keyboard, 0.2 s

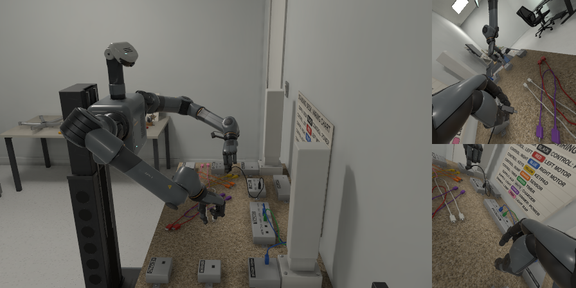R -20 663 1066, -2 100 6, 87 -2 49, 15, tips 17 25 124, 25 68 125, 6 43 75, -13 40 66. L 56 646 1467, 8 97 -22, 8 21 97, 0, tips 12 -35 123, 24 -55 125, 6 -45 64, -13 -42 57. Base. Camera 808, 0 34 94, 100 0 0

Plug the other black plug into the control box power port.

R> x1 L> d15 r1 s11 k3 q3 l6
